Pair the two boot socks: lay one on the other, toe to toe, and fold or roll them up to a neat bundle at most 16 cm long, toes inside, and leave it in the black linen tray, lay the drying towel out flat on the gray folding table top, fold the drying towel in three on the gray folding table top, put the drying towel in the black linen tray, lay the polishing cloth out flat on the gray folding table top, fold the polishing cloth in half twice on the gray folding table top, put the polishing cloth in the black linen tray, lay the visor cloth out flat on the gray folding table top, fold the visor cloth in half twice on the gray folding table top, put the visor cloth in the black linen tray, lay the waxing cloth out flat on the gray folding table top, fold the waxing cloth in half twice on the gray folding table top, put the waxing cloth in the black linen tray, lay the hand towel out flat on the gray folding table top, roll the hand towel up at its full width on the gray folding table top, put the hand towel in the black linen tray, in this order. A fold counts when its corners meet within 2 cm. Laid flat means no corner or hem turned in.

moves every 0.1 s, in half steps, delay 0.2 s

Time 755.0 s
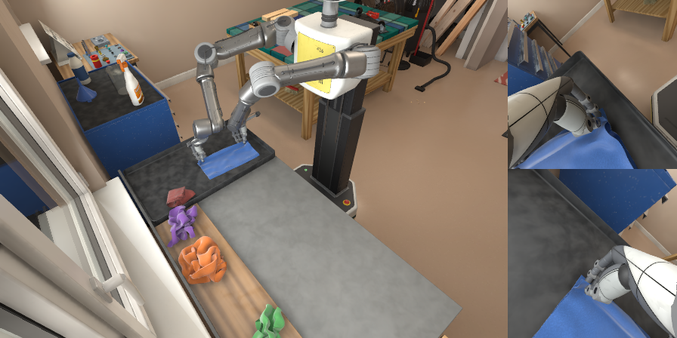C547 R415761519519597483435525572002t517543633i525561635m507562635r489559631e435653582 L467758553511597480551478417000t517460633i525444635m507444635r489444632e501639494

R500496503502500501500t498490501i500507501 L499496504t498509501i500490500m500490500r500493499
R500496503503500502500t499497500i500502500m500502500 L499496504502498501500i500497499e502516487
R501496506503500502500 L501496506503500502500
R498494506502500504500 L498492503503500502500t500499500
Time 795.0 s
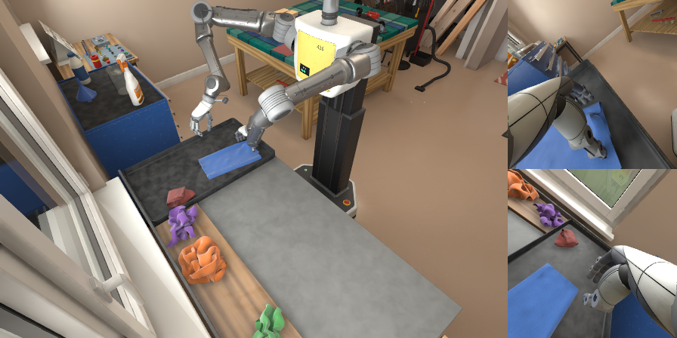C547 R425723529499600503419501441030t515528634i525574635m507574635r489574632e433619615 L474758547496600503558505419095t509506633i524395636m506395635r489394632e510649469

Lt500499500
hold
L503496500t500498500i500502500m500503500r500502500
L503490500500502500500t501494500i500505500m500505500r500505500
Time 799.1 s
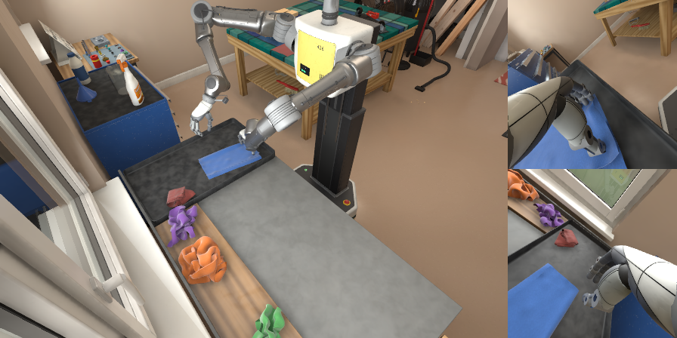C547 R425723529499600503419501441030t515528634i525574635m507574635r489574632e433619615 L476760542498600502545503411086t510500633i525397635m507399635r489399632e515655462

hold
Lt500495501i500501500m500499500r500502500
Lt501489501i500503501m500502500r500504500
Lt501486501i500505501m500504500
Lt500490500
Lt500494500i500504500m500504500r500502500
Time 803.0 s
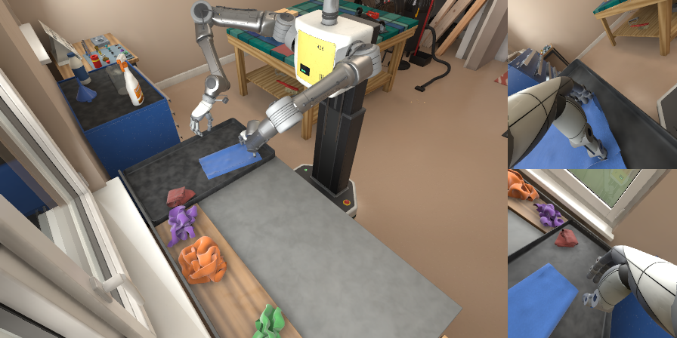C547 R425723529499600503419501441030t515528634i525574635m507574635r489574632e433619615 L478760540498600502545503411100t509509633i525391635m507393635r489393632e517654460

L507502493i500499500m500498500r500498500
L507502490t500501500i500498500m500496500r500495500
L507502493i500497500m500495501r500494499
Lt500503499m500496500
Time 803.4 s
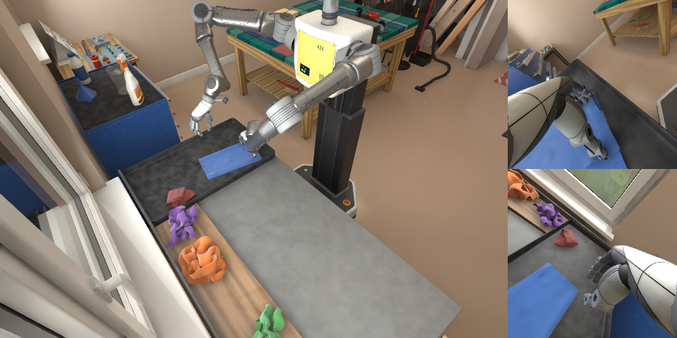C547 R425723529499600503419501441030t515528634i525574635m507574635r489574632e433619615 L478760539498600502545503411101t509508634i525390635m507391635r489392632e517655459

L504502498
hold
Lm500498500
hold
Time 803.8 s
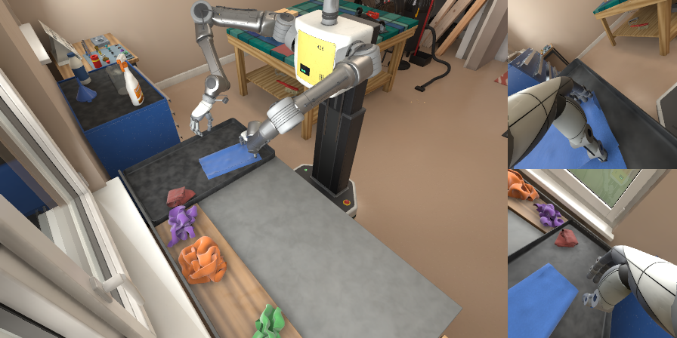C547 R425723529499600503419501441030t515528634i525574635m507574635r489574632e433619615 L478760538498600502545503411104t509510633i525387635m507388635r489387631e517655458

L503500500
L503492500
L503482500
L503478500
L503478500m500501500
hold
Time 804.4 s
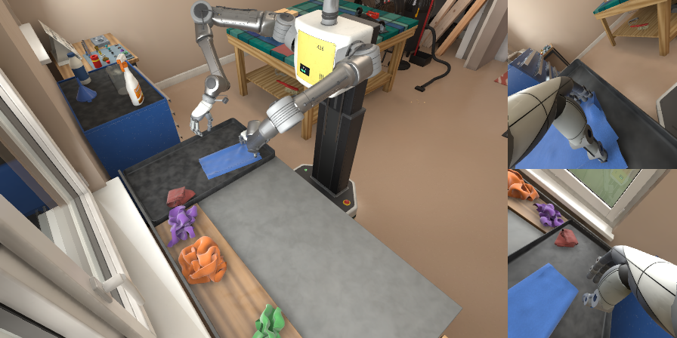C547 R425723529499600503419501441030t515528634i525574635m507574635r489574632e433619615 L478759538498600502545502411104t509511633i525387635m507386635r489387631e517653458

hold
hold
L502496504500498500500t500497501i500502500m500501500r500502500
L501494508500494500500t501492501i500505501m500504500r500505500
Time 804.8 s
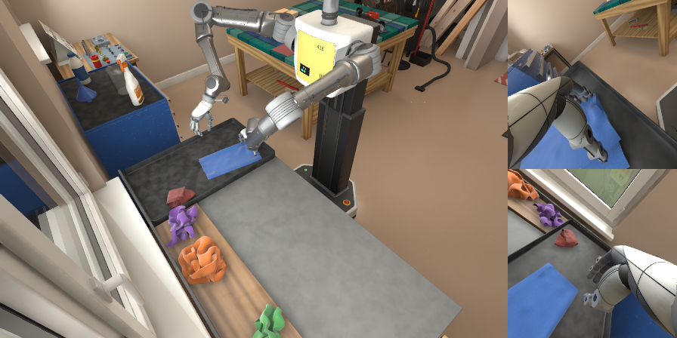C547 R425723529499600503419501441030t515528634i525574635m507574635r489574632e433619615 L478756538498600501545502411104t509511633i525387635m507387635r489387631e516650458

L502492511500490500500t501492501i500506500m500508500r500506500
L502494514499488502500t501494500i500506500m500505500r500506500
L504496512499488502500t501496500i500505500m500505500r500506500
L505496511500488500500t500496500i500502500m500502500
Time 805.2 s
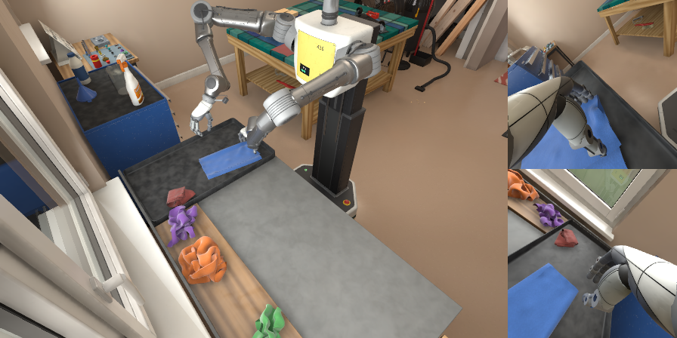C547 R425723529499600503419501441030t515528634i525574635m507574635r489574632e433619615 L478756540498600501549502413093t510503634i525394635m507393635r489392631e515647461

L504498505500490500500t500487501i500506501m500505500
L504502501500494500500t500500501i500501500m500502500
L503506500t500503500
L503510500
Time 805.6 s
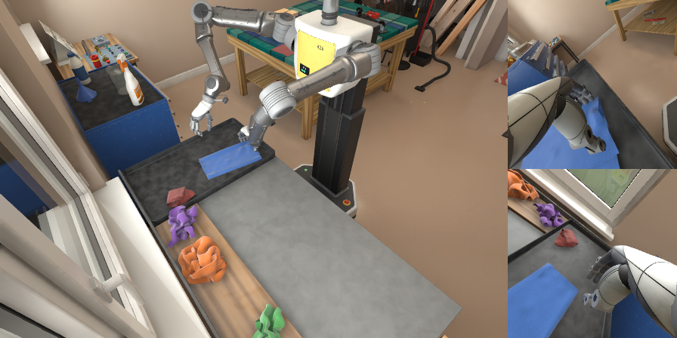C547 R425723529499600503419501441030t515528634i525574635m507574635r489574632e433619615 L478755542498600501556502417080t511495634i525399636m507397635r489397631e511643465

L504512501
L504510501
hold
hold
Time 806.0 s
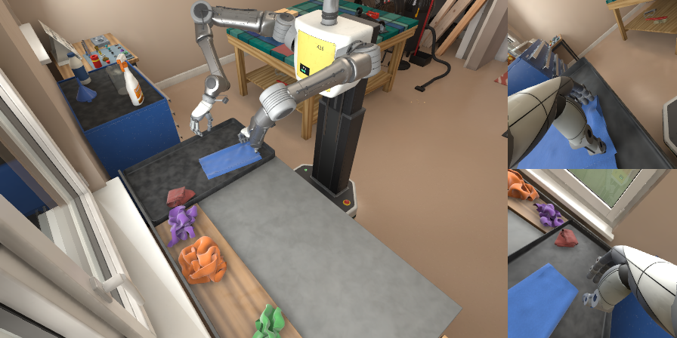C547 R425723529499600503419501441030t515528634i525574635m507574635r489574632e433619615 L478758542498600501556502417086t510500634i525398635m507397635r489397631e511645466

hold
L503500500
L503502500
L503504500
L502506501
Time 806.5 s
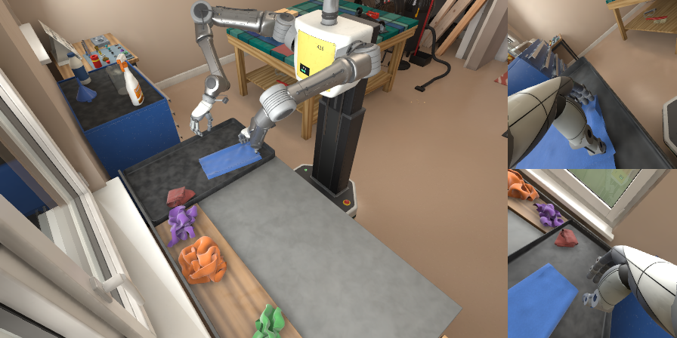C547 R425723529499600503419501441030t515528634i525574635m507574635r489574632e433619615 L479759542498600501556502417086t510500634i525398635m507397635r489397631e512646466

L502506501
L503504500
L504504501
L504506501
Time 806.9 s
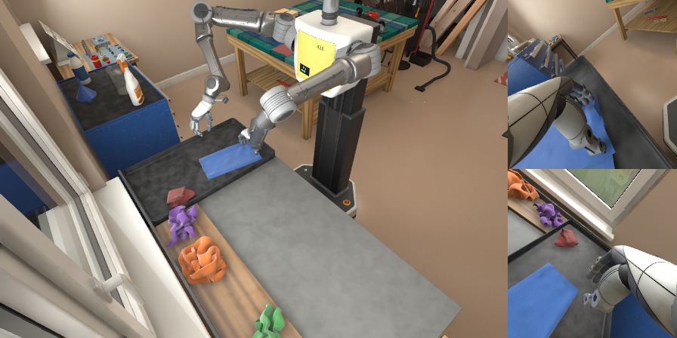C547 R425723529499600503419501441030t515528634i525574635m507574635r489574632e433619615 L478760542498600501556502417086t510500634i525398635m507398635r489397631e512648466

L503506500
Lm500500501
hold
hold
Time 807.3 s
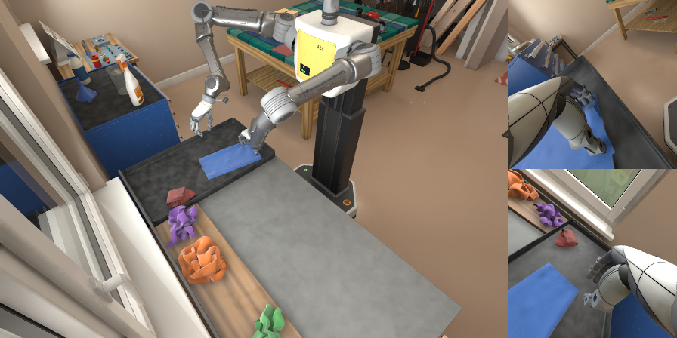C547 R425723529499600503419501441030t515528634i525574635m507574635r489574632e433619615 L478760542498600501556502417086t510501634i525398635m507398635r489397631e512649465

L505504496t499503500i500496500m500496501r500496500
L506504492498502499500t499506500i500492500m500492501r500494500
L507506490t499507500i500492500m500492501
Lt499507499m500493500
Lm499494500
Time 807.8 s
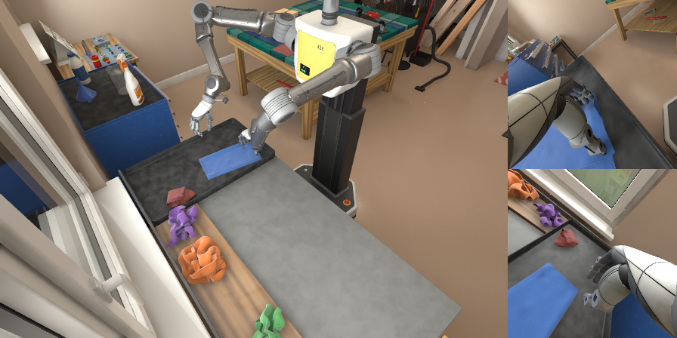C547 R425723529499600503419501441030t515528634i525574635m507574635r489574632e433619615 L479760541498600501556502417094t510504634i525391635m507395635r489392631e513649464

Lt499502499m499498500r500501500
L503504500t500493501i500504501m500502500r500505500
Lt500485502i500508502m500505500
Lt500482503i500510503m500506501
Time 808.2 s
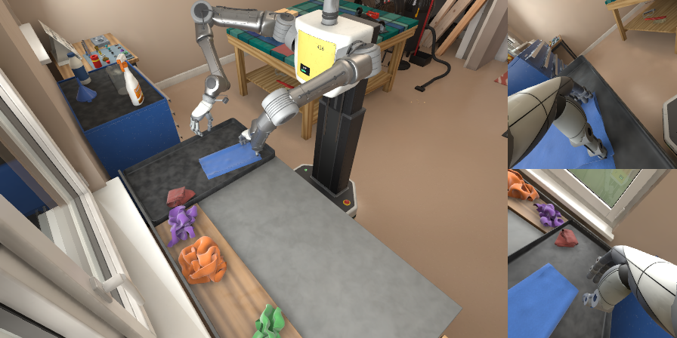C547 R425723529499600503419501441030t515528634i525574635m507574635r489574632e433619615 L479760541497600501556502417100t509507634i525389635m507392635r489392631e513649464

Lt500487502i500507502r500502500
L505506493500504500500t499496501i500503501m500501501r500499501
L505506489500506500500t498507499i500495499m500495500r500494501
L505506489t498514497i500492498m500491500r500493500
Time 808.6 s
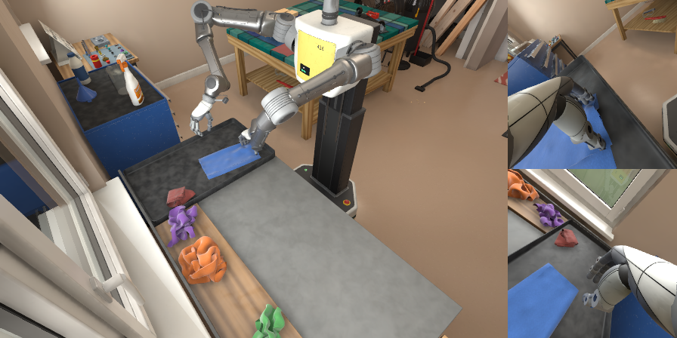C547 R425723529499600503419501441030t515528634i525574635m507574635r489574632e433619615 L479760541498600501555502417082t511495636i525397637m507397636r489397631e513649464

L505508493500502500500t498516496i500492497m500492499r500493500
Lt498513497i500493498m499493500
Lt499509498m499494500
Lt499506498i500499500m499494500
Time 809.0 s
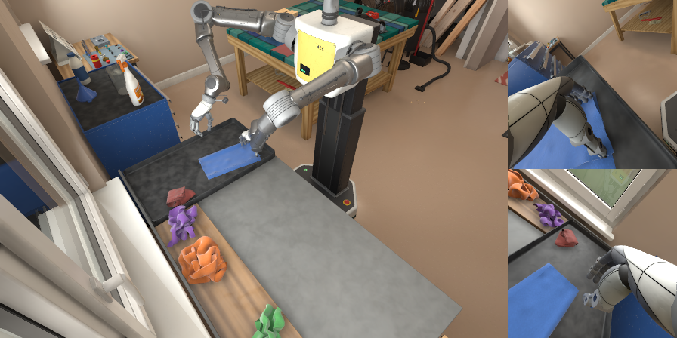C547 R425723529499600503419501441030t515528634i525574635m507574635r489574632e433619615 L479760539497600501553502415102t509507634i525389635m507391635r489388631e514650462

hold
Lt500498501i500502501m500497500
L503502500t501496502
Lm500499501
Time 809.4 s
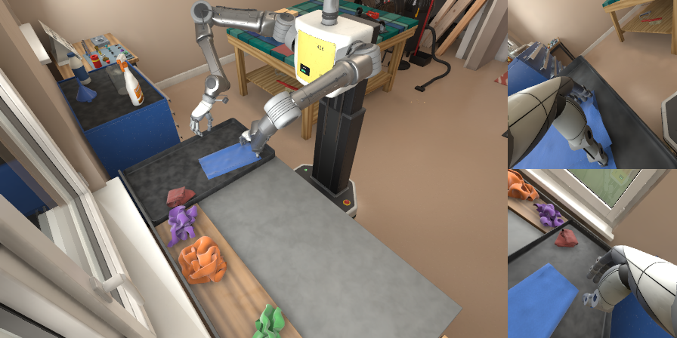C547 R425723529499600503419501441030t515528634i525574635m507574635r489574632e433619615 L479761539497600502553503415104t508515631i525386634m506385635r489387632e515651461

Li500502501
Lm500500501
L503500500
L503492500m500501500
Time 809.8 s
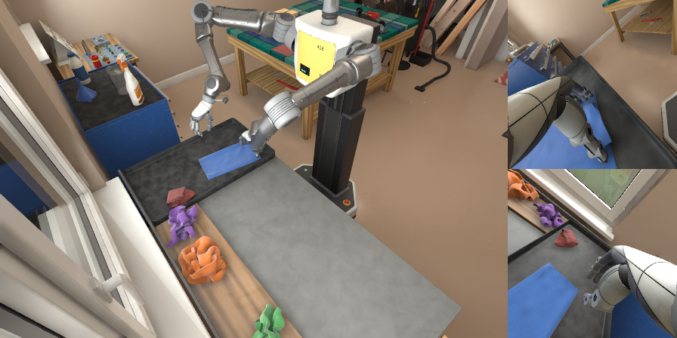C547 R425723529499600503419501441030t515528634i525574635m507574635r489574632e433619615 L479761539497600502553503415104t509511633i525387635m506385635r489387632e515651461

L502484501m500501501
L503474502
L504474501i500498499m500501500
L503482500
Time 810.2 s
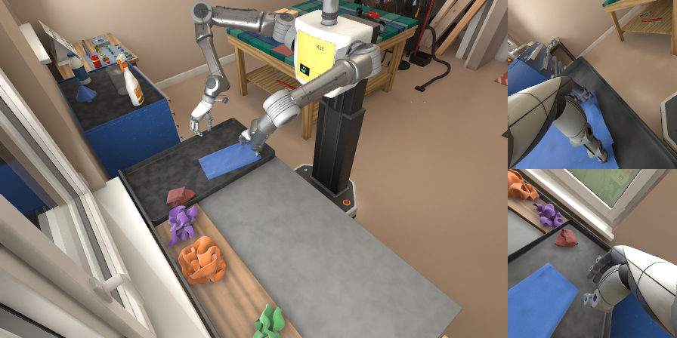C547 R425723529499600503419501441030t515528634i525574635m507574635r489574632e433619615 L479758539498600501553502415104t509511633i525390636m506386636r489387632e514649461

L503494500m500501499
hold
hold
L496496502t501495501i500498499m500503500r500503500
L488494504t501493501i500501499m500506500r500506500
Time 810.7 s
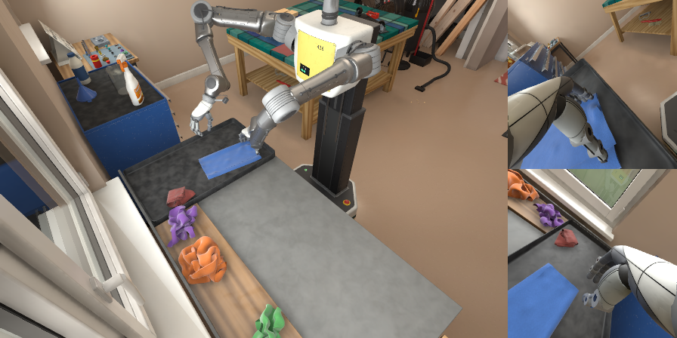C547 R425723529499600503419501441030t515528634i525574635m507574635r489574632e433619615 L479756539498600501553502415104t509510633i524392636m506387635r489387632e514645462

L478492507500502500500t501493501i500504499r500509500
L473492508t501496500i501503498m500505500r500504500
L473492508500502500500t501496500m500505500r500504500
L478492507500502500500i501499499m500505500r500503500
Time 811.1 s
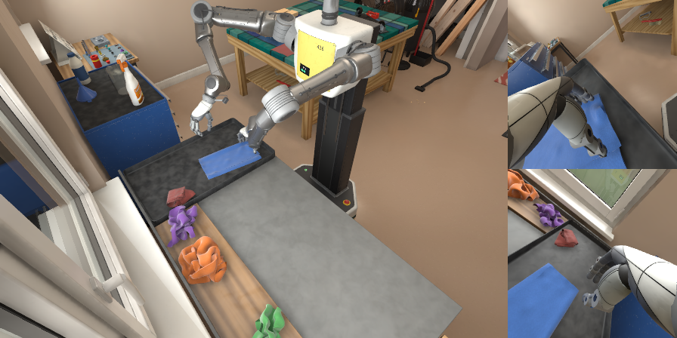C547 R425723529499600503419501441030t515528634i525574635m507574635r489574632e433619615 L477755540498600501553502415093t510504634i524396637m506392635r489393632e513645462

L480492508t500498500i500501500m500501500
L481494506499502502500t500491501i499506501m500503500
L485496504t500499500i500501500m500501500
L488498504500502500500t500501500
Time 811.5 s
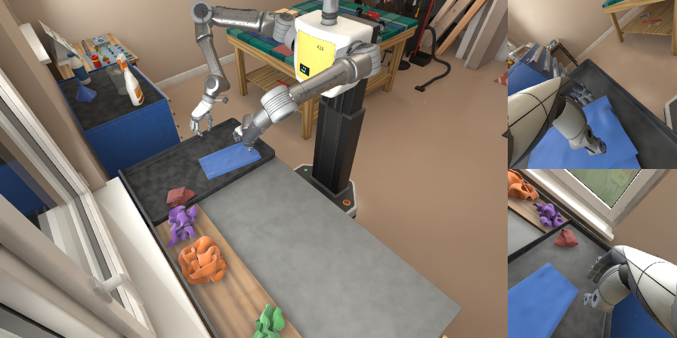C547 R425723529499600503419501441030t515528634i525574635m507574635r489574632e433619615 L471754541498600501552501414086t510500634i525398635m506397635r489397632e513646464

L492498501
L497500500502502501500
L500504500
L503510500
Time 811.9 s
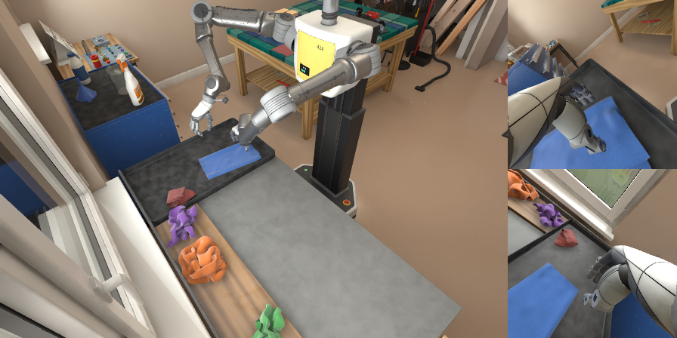C547 R425723529499600503419501441030t515528634i525574635m507574635r489574632e433619615 L467753542499600500550501414083t510499634i525399635m506399635r489398632e512647465

L503512500
L503512500
L502506501
hold
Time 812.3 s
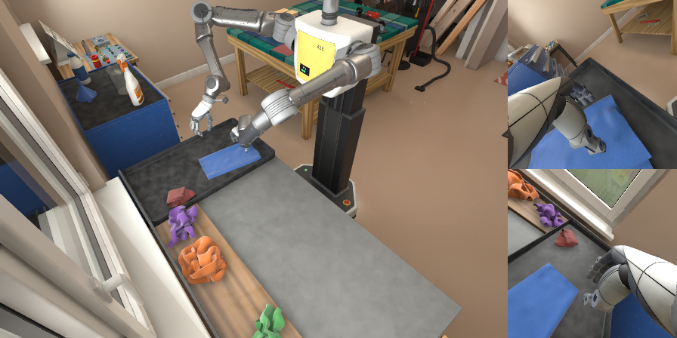C547 R425723529499600503419501441030t515528634i525574635m507574635r489574632e433619615 L467756542498600501550502413084t510499634i525399635m506399635r489398632e513650464

L503498500
hold
hold
hold
L503502500
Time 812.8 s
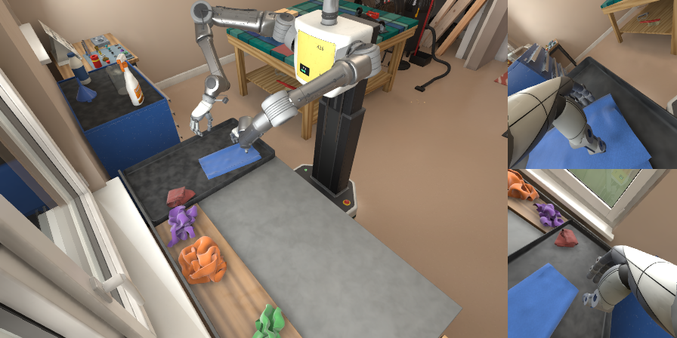C547 R425723529499600503419501441030t515528634i525574635m507574635r489574632e433619615 L467757542498600501550502413084t510499634i525399635m506399635r489398632e513652465

L504504498
L505506496
L505506493
L507506493
L509504491
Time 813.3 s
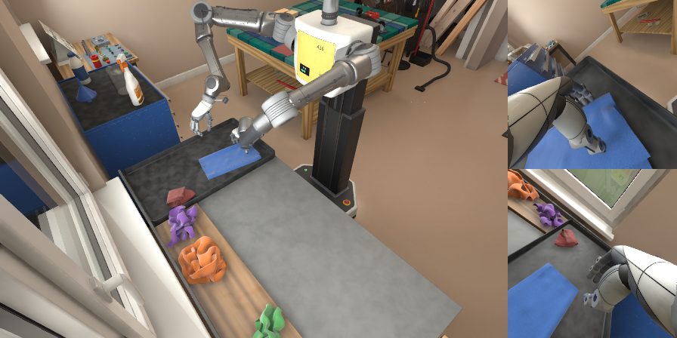C547 R425723529499600503419501441030t515528634i525574635m507574635r489574632e433619615 L467758542498600501550502413084t510499634i525399635m506399635r489398632e513653464

L509504491
L507504493
L505502496
L503500500
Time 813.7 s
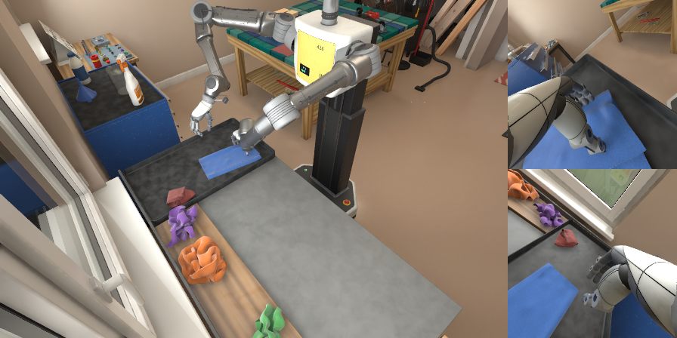C547 R425723529499600503419501441030t515528634i525574635m507574635r489574632e433619615 L468759540498600501550502413084t510499634i525399635m506399635r489398632e514654463

hold
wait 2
L503500500
L503502500
L503504500
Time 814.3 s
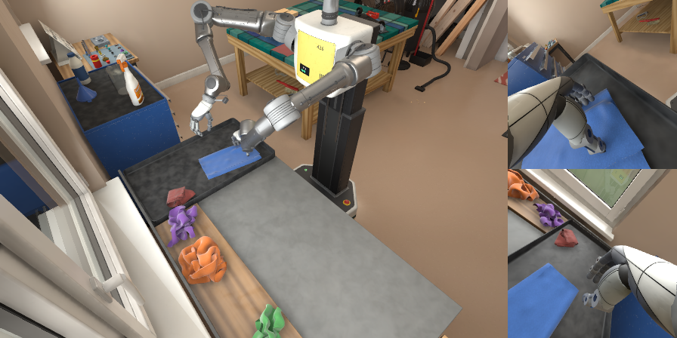C547 R425723529499600503419501441030t515528634i525574635m507574635r489574632e433619615 L469760539498600501550502413084t510499634i525399635m506399635r489398632e515655462

L502504501
L503506500
hold
hold
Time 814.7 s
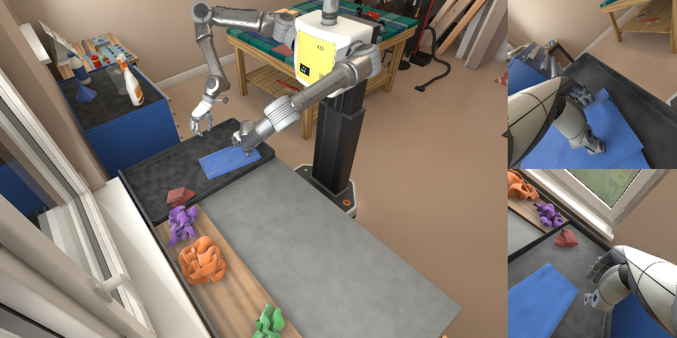C547 R425723529499600503419501441030t515528634i525574635m507574635r489574632e433619615 L468761539498600501550502413084t510499634i525399635m506398635r489398632e515656462

Lt500500499
L503504500i500499500m500500501
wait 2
L504504498m500499501
L505504493498502499500t499504500i500496500m500495501r500496500
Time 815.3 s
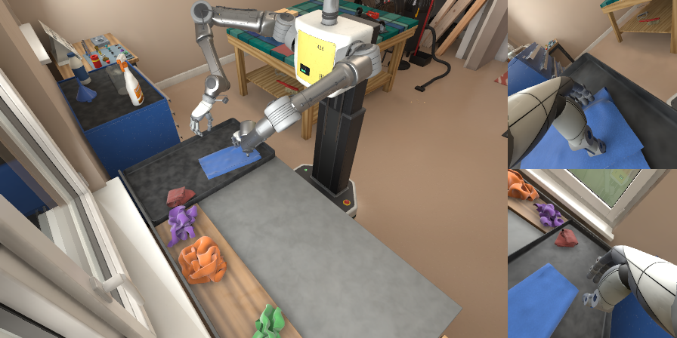C547 R425723529499600503419501441030t515528634i525574635m507574635r489574632e433619615 L468761539498600501550502413085t510500633i525399635m506399635r489398632e515656462

L507504490t499507500i500495500m500492501r500494500
L507504490t499508500m500492501
Lm500493501
L504506498
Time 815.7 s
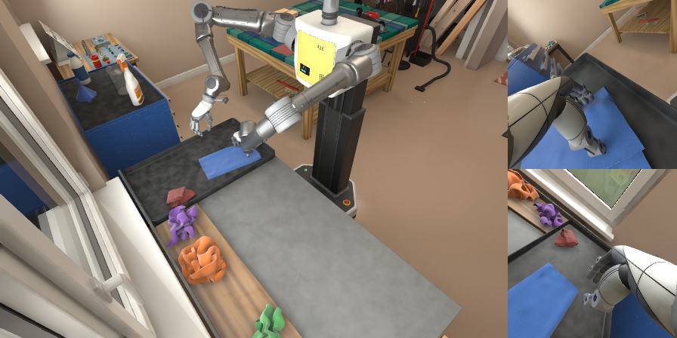C547 R425723529499600503419501441030t515528634i525574635m507574635r489574632e433619615 L469761539498600501549502413092t510503633i525395635m507395635r489394632e516656461

Lm500497500
hold
Lt500500501
L504504498498502499500t500502500i500497500m499495500r500498500
L505504493t499505498m499491499r500495500
